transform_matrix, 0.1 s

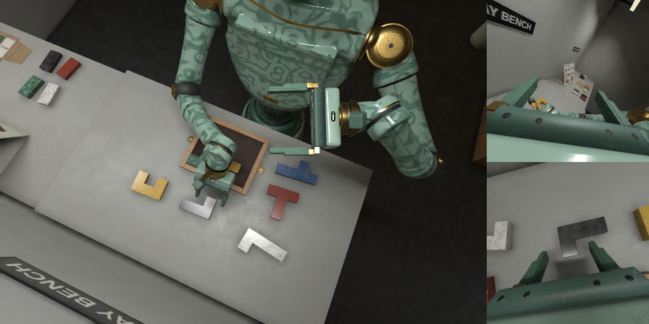R 539 -48 913, 52 2 -85, 4 -100 1, 78. L 398 68 1313, 40 -91 -7, -88 -40 24, 110. Base. Camera 649 105 1823, -28 -11 -96, -40 92 1
right matrix: 0.851 0.040 0.523 0.539 0.037 -0.999 0.016 -0.048 0.523 0.006 -0.852 0.913; gripper: 0.078
left matrix: 0.252 -0.882 0.397 0.398 0.035 -0.402 -0.915 0.068 0.967 0.245 -0.071 1.313; gripper: 0.110
base: 0.000 0.000 0.000

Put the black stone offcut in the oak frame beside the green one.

right matrix: 0.852 0.032 0.523 0.547 0.030 -0.999 0.011 -0.048 0.523 0.006 -0.852 0.889; gripper: 0.055
left matrix: 0.252 -0.882 0.397 0.398 0.035 -0.402 -0.915 0.068 0.967 0.245 -0.071 1.312
